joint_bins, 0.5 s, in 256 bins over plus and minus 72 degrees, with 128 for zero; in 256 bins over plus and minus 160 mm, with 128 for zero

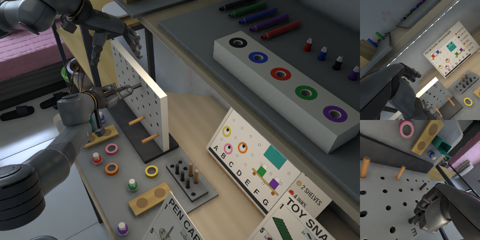R joints 94 53 -106 106 -2 -26 -13, 666 40 242, 99 16 -2, -14 75 -65, 2, tips 17 35 123, 24 53 124, 6 55 125, -14 43 57. L joints 97 32 -53 83 63 -99 65, 630 -38 433, 0 0 -100, -100 0 0, 96, tips 17 13 122, 29 -106 123, 6 -107 125, -18 -107 121. Torso joints 729. Camera 476 -727 921, 30 62 -73, 90 -44 0

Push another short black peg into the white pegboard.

128 127 128 127 128 129 128 0 127 128 127 128 129 128 128 128 128 128 128 128 128 128 128 128 128 128 128 255 128 128 128 128 128 128 128 128 128 128 128 128 128
